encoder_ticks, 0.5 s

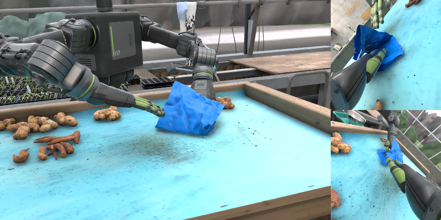R joints 67 76 -63 63 127 -85 -78, 445 -491 934, 2 14 -99, 44 89 14, 28, tips 56 104 74, 27 141 99, 5 154 102, -17 143 100, -40 123 85. L joints 76 -14 -82 46 85 -45 -20, 527 -252 872, 6 -13 -99, -28 95 -14, 32, tips 54 -102 77, 26 -143 97, 4 -156 99, -17 -144 99, -39 -123 85. Torso joints 375. Camera 843 -971 1181, -48 82 -31, 87 49 -5
2816,2915,1333,2767,3496,1078,1159,28,56,104,74,27,141,99,5,154,102,-17,143,100,-40,123,85,2915,1888,1117,2576,3015,1536,1822,32,54,-102,77,26,-143,97,4,-156,99,-17,-144,99,-39,-123,85,375

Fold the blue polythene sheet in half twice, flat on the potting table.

2786,2918,1334,2853,3497,1139,1183,29,56,104,74,26,142,99,5,154,102,-17,143,99,-40,123,85,2916,1876,1115,2557,3018,1524,1818,31,54,-102,78,26,-142,99,4,-154,102,-18,-143,99,-39,-122,86,375
